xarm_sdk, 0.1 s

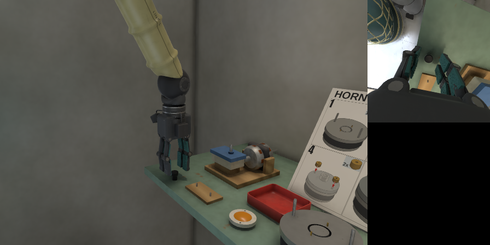R 639 -51 46, 0 0 -100, 100 -10 0, 46. Camera 204 -656 367, 59 76 -26, 79 -61 0
arm.set_servo_cartesian([638.7, -51.4, 46.4, -179.9, 0.2, 84.3])
arm.set_gripper_position(349)

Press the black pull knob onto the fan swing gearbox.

arm.set_servo_cartesian([638.9, -51.5, 32.2, -179.8, 0.2, 84.3])
